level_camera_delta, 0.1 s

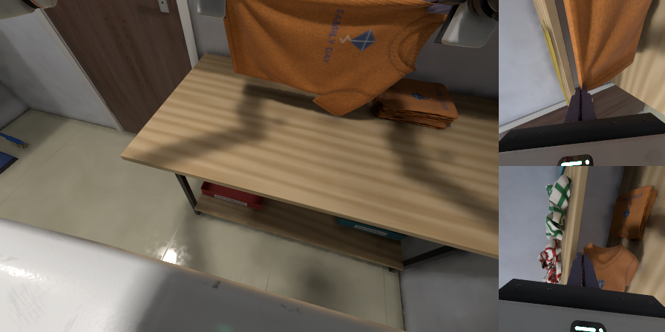R 361 150 488, 27 38 89, -10 93 -36, 3. L -63 152 613, -1 36 93, -11 93 -36, 3. Base. Head 14 54. Camera 1289, 0 81 58, 100 0 0

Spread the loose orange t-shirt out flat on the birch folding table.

R500530495500501500497 L500530498501499500497 B500500500 E499500
